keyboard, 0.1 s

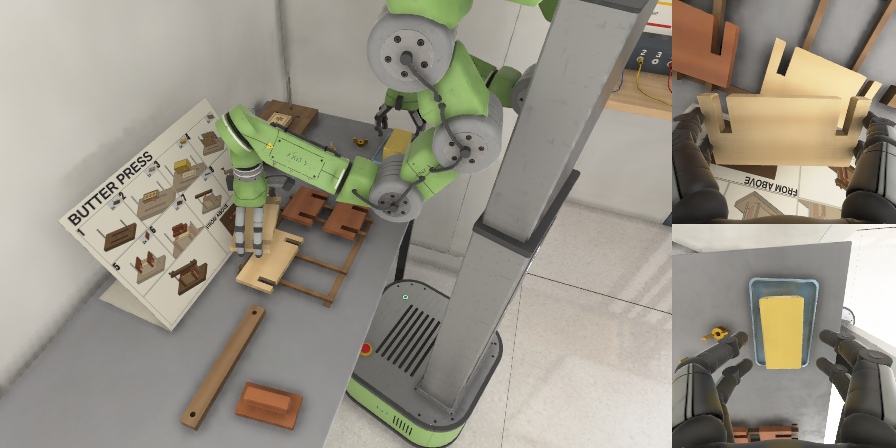R 178 741 1027, 0 100 0, 92 0 -40, 78, tips 18 -47 146, 18 47 146, -18 47 146, -18 -47 147. L -172 738 680, 0 100 0, -7 0 -100, 126, tips 18 87 138, 18 -88 138, -18 -88 138, -18 87 137. Base. Camera 819, 0 74 68, 100 0 0

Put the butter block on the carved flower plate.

R> f1 x1
